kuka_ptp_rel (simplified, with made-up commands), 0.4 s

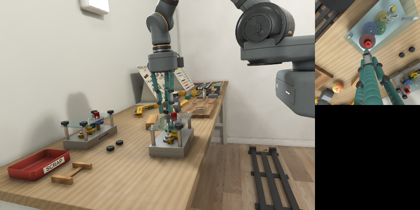R joints -25 48 26 117 -11 43 142, 503 -62 902, 0 0 -100, -6 100 0, 24. Torso joints 743. Base. Camera 268 638 1062, 35 -92 -19, -94 -34 -8

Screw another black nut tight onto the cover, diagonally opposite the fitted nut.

PTP_REL {A1 3.83, A2 -5.16, A3 -1.36, A4 2.23, A5 0.37, A6 -1.08, A7 -29.24}
GRIP(39.1)
